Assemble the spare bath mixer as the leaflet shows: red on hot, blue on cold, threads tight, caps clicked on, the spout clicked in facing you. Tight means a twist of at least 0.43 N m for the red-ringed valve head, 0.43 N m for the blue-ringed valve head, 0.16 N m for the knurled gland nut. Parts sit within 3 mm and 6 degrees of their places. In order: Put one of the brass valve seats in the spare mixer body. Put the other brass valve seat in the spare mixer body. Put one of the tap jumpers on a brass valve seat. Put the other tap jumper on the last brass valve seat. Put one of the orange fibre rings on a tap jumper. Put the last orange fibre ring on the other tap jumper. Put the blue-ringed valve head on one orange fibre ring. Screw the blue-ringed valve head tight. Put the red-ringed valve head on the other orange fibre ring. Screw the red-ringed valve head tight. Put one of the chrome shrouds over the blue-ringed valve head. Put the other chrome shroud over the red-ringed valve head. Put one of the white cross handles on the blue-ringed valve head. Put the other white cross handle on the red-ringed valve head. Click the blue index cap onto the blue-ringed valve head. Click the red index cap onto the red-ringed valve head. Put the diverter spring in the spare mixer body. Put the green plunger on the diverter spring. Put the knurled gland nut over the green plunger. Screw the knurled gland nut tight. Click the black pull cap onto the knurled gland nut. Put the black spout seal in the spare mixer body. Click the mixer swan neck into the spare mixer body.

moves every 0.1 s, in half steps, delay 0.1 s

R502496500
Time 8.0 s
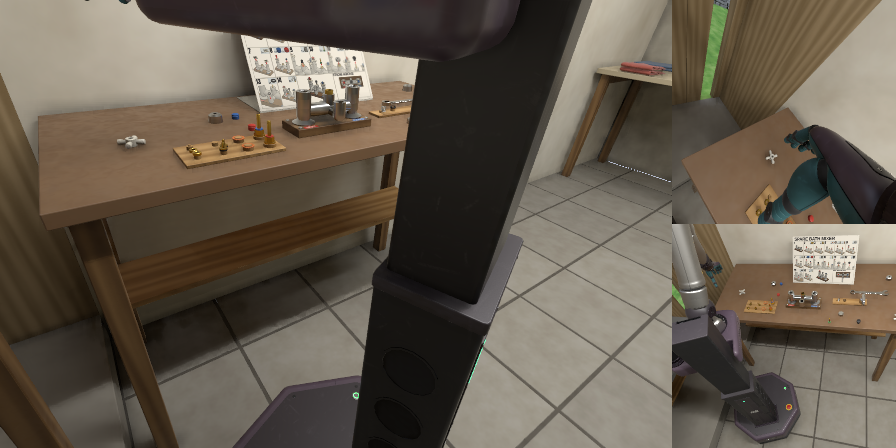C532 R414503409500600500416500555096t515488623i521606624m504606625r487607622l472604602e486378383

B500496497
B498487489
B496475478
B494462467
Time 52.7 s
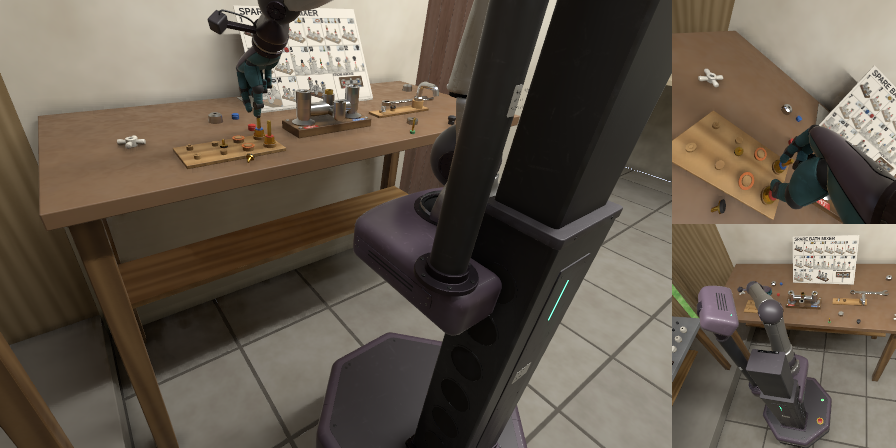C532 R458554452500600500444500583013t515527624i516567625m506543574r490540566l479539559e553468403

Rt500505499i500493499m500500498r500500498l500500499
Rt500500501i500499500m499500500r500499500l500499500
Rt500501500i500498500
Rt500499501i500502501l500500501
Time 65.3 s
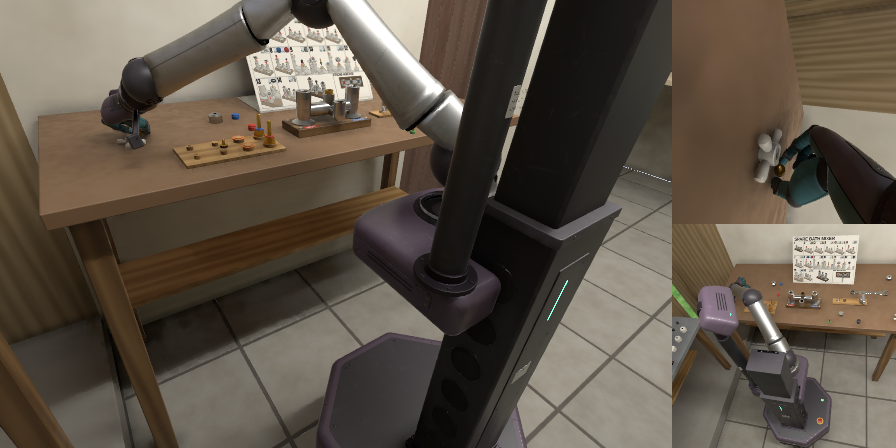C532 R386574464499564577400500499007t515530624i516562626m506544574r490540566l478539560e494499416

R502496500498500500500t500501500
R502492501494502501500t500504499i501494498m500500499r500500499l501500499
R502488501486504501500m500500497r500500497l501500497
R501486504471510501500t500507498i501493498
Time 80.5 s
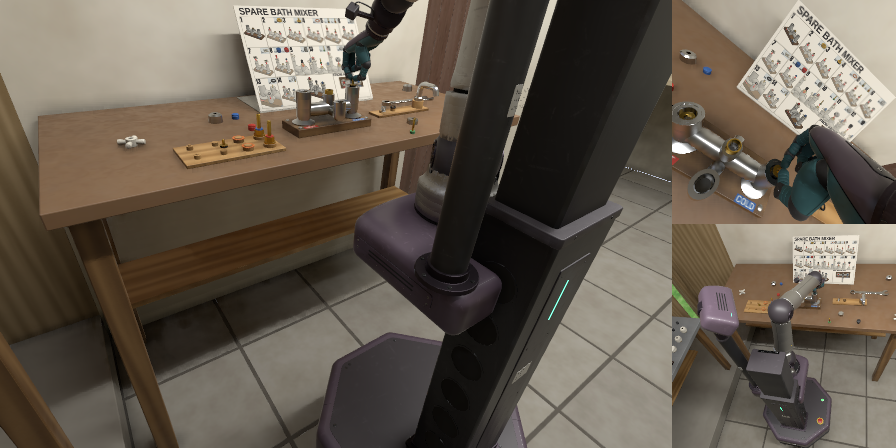C532 R514550509499600500444500583000t517537606i519553608m506544565r490542557l478541552e560469410

R502504500
R500502500
hold
R501500498
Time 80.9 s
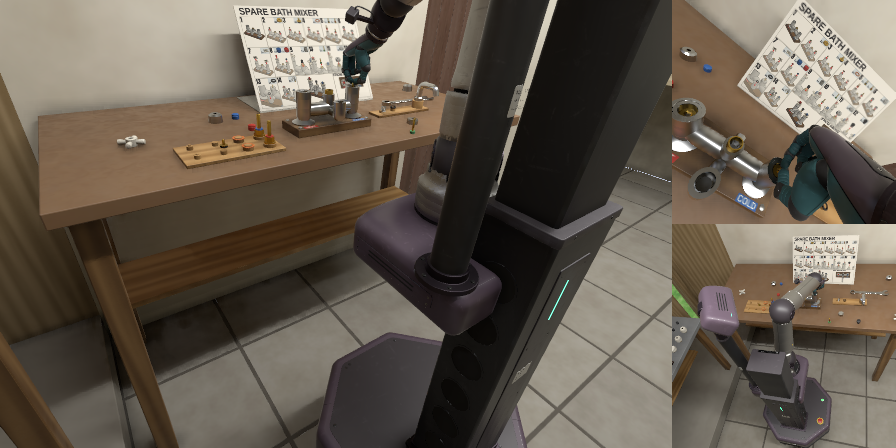C532 R514552509500600500444500583000t517537606i519553608m506544565r490542557l478541552e561469411

R501498498
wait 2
R502494500t500502499i500498499
Rt500500501i500499500
R502492500t500498500i500502500
R500490498t500495501i499505500
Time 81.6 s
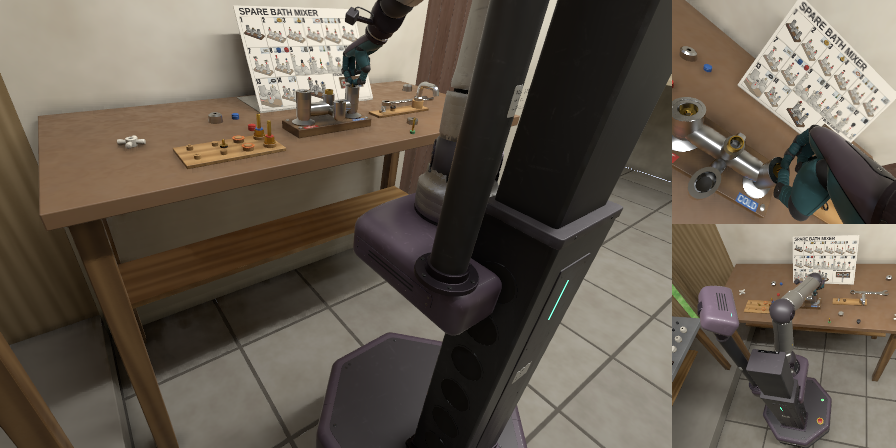C532 R514552509500600500443500582000t517537606i519553608m506544565r490542557l478541552e561469411

R499478496t500493501i499509500m500500502r500500502l500500502
R492466492t500497500r500498503l501498503
R474454475m500499507r501497504l501498503
R448448455m500499507r500498504l500499502
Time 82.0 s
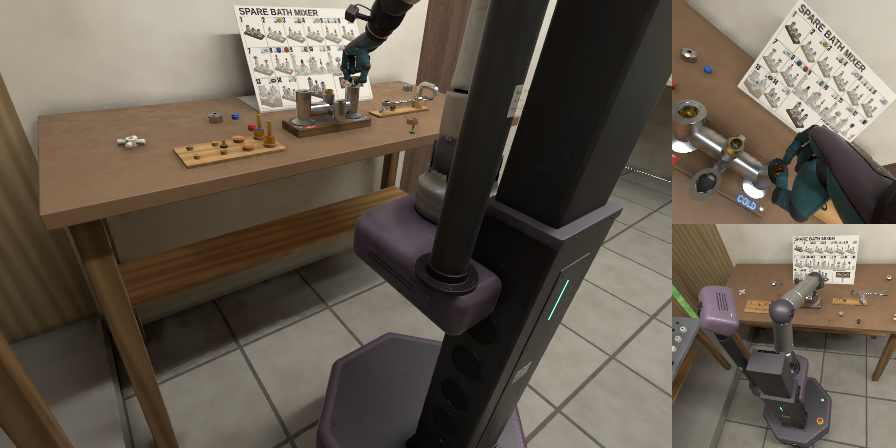C532 R514550509499600500444500583006t517531607i518560608m506544566r490542559l478541554e561469410

R418452429m500500506r500499503l500500502
R397462409m500500502l500500502
R382478398m500500502r500500502
R377488393r500500502l500500502
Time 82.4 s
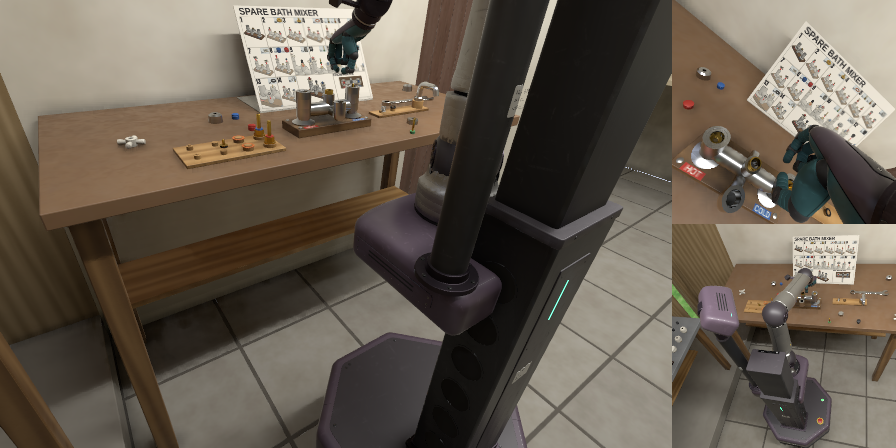C532 R503543500500600500443500582005t517532607i518562608m506543573r490540563l478539556e559468402

R374498392r500500502
R374506390500500500500l500500502
R374512390r500501501l501500501
R374518392500500500500l501500501
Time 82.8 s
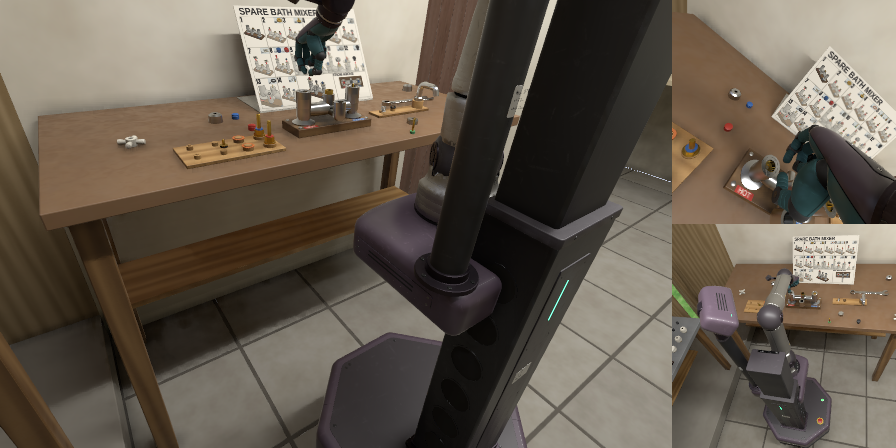C532 R483543483500600500444500583005t517532607i518562608m506543574r490540565l478539559e558468398

R374524392
R375530394
R377538395e455512599
R384546400e439518598
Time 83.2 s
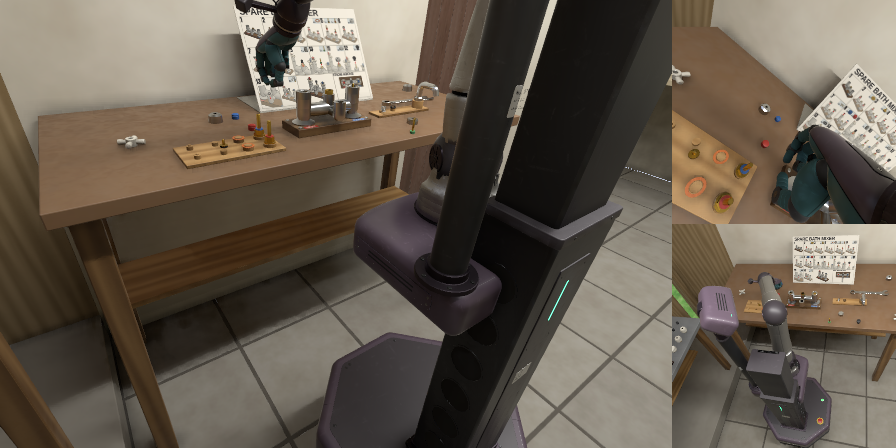C532 R463547466501600500443500582005t517532607i518562608m506543574r490540566l479539559e557468406

R400550413e428524587
R418554429
R444550452
R468544468
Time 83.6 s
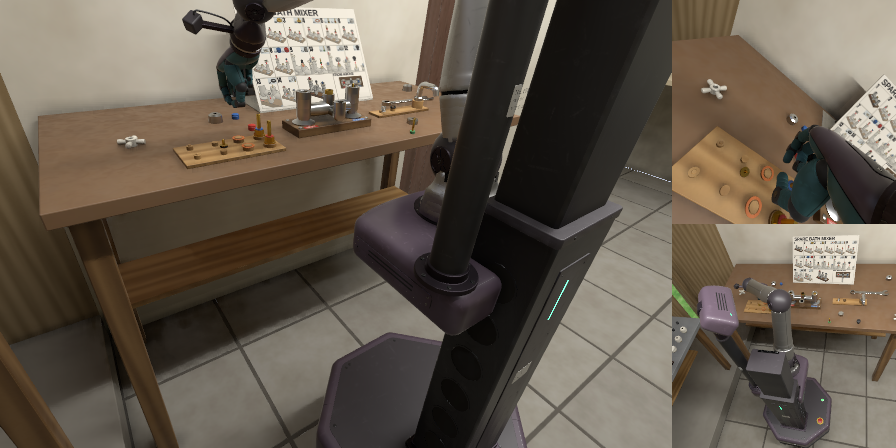C532 R445557451501600500444500583005t517532607i518562608m506543574r490540566l479539559e544473423

R486530485
hold
hold
hold
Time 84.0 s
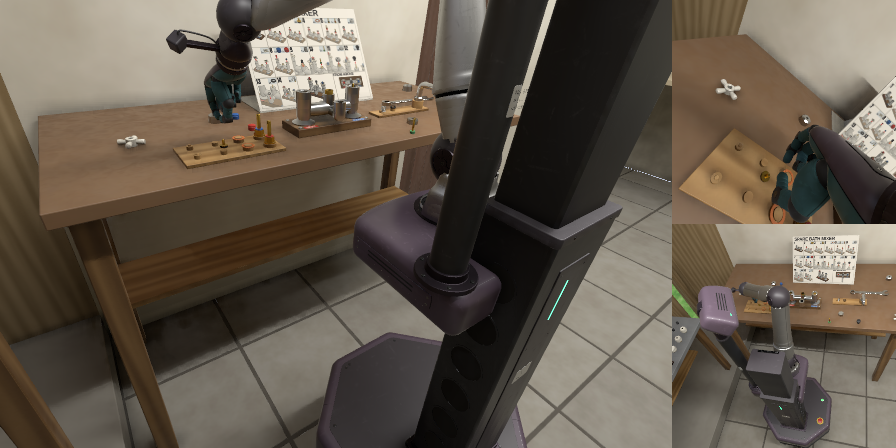C532 R442562448500600500444500583005t517532607i518562608m506543574r490540566l479539559e541474424

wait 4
R504498501
hold
hold
hold
